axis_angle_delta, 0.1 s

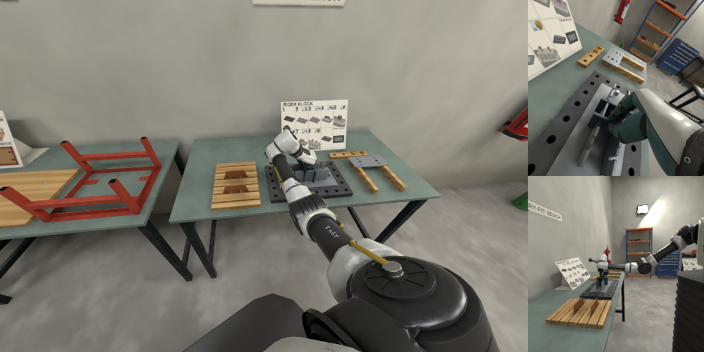R 525 -567 87, 16 -14 -98, -46 -89 6, 0, tips 15 38 124, 23 52 126, 6 53 125, -10 43 56, -22 42 51. Base. Head -32 42. Camera 75 -50 636, 61 -39 -68, -53 -85 1

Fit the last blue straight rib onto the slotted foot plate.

position: 0.0 0.0 -0.5; thumb: 0.4 1.8 -0.7; index: -0.2 -1.1 -0.4; middle: 0.0 -0.7 -0.4; ring: 0.0 0.0 0.0; little: 0.1 -0.1 0.1
base: 0.0 0.0 0.0
